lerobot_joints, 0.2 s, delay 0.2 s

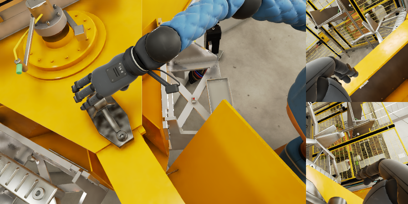R joints 122 15 -112 42 77 -62 15, 727 -263 1651, 30 -47 -83, 95 16 25, 96, tips 17 -13 122, 29 106 123, 6 107 125, -18 107 121. L joints 131 35 -69 86 92 -113 52, 420 198 1752, 0 0 -100, -100 0 0, 96, tips 17 13 122, 29 -106 124, 6 -107 125, -18 -107 121. Torso joints 705. Camera 692 152 2198, -10 -51 -85, -90 41 -14
{"right_j1.pos": 121.8, "right_j2.pos": 14.5, "right_j3.pos": -111.6, "right_j4.pos": 42.5, "right_j5.pos": 76.6, "right_j6.pos": -62.3, "right_j7.pos": 15.3, "right_grip.pos": 100, "right_thumb_x.pos": 16.9, "right_thumb_y.pos": -12.6, "right_thumb_z.pos": 122.0, "right_index_x.pos": 29.1, "right_index_y.pos": 106.0, "right_index_z.pos": 123.5, "right_middle_x.pos": 5.6, "right_middle_y.pos": 106.9, "right_middle_z.pos": 124.6, "right_ring_x.pos": -18.0, "right_ring_y.pos": 106.8, "right_ring_z.pos": 121.1, "left_j1.pos": 130.5, "left_j2.pos": 35.0, "left_j3.pos": -69.3, "left_j4.pos": 86.4, "left_j5.pos": 91.5, "left_j6.pos": -112.7, "left_j7.pos": 52.2, "left_grip.pos": 100, "left_thumb_x.pos": 16.8, "left_thumb_y.pos": 12.6, "left_thumb_z.pos": 122.0, "left_index_x.pos": 29.1, "left_index_y.pos": -105.9, "left_index_z.pos": 123.5, "left_middle_x.pos": 5.6, "left_middle_y.pos": -106.9, "left_middle_z.pos": 124.6, "left_ring_x.pos": -18.0, "left_ring_y.pos": -107.0, "left_ring_z.pos": 121.0, "t1.pos": 704.5}

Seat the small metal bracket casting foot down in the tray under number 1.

{"right_j1.pos": 119.8, "right_j2.pos": 15.8, "right_j3.pos": -111.8, "right_j4.pos": 43.2, "right_j5.pos": 75.1, "right_j6.pos": -60.2, "right_j7.pos": 16.1, "right_grip.pos": 93, "right_thumb_x.pos": 17.1, "right_thumb_y.pos": -6.2, "right_thumb_z.pos": 123.7, "right_index_x.pos": 27.8, "right_index_y.pos": 97.1, "right_index_z.pos": 124.4, "right_middle_x.pos": 5.6, "right_middle_y.pos": 98.6, "right_middle_z.pos": 124.5, "right_ring_x.pos": -17.6, "right_ring_y.pos": 98.1, "right_ring_z.pos": 121.1, "left_j1.pos": 130.5, "left_j2.pos": 35.0, "left_j3.pos": -69.3, "left_j4.pos": 86.3, "left_j5.pos": 91.5, "left_j6.pos": -112.7, "left_j7.pos": 52.2, "left_grip.pos": 100, "left_thumb_x.pos": 16.8, "left_thumb_y.pos": 12.6, "left_thumb_z.pos": 122.0, "left_index_x.pos": 29.1, "left_index_y.pos": -105.9, "left_index_z.pos": 123.5, "left_middle_x.pos": 5.6, "left_middle_y.pos": -106.9, "left_middle_z.pos": 124.6, "left_ring_x.pos": -18.0, "left_ring_y.pos": -107.0, "left_ring_z.pos": 121.0, "t1.pos": 704.5}
